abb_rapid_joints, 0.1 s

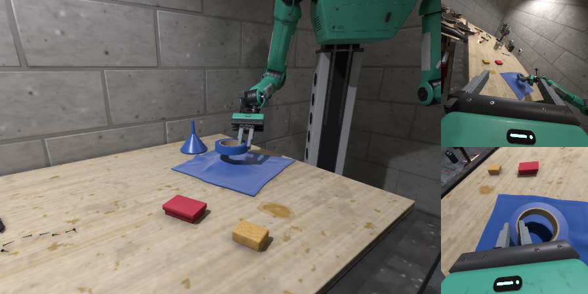R joints -32 4 19 113 -152 33 -18, 386 -403 83, 78 -7 -63, -10 -99 -1, 20. L joints -4 12 1 111 94 -75 133, 473 117 307, 23 -97 -7, -88 -24 40, 110. Torso joints 636. Camera 1143 -364 323, -94 -15 -31, -15 99 -1
T_ROB_R: MoveAbsJ [-32.3,4.2,18.5,112.7,-152.2,32.9,-17.6], vmax, fine, tool0;
T_ROB_R: g_MoveTo 20.4;
T_ROB_L: MoveAbsJ [-3.8,12.2,1.2,110.9,93.8,-75.1,132.5], vmax, fine, tool0;
T_ROB_L: g_MoveTo 110.0;
Set_torso [636.3];

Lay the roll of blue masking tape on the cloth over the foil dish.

T_ROB_R: MoveAbsJ [-34.5,4.7,17.8,110.8,-150.4,28.9,-19.1], vmax, fine, tool0;
T_ROB_R: g_MoveTo 0.5;
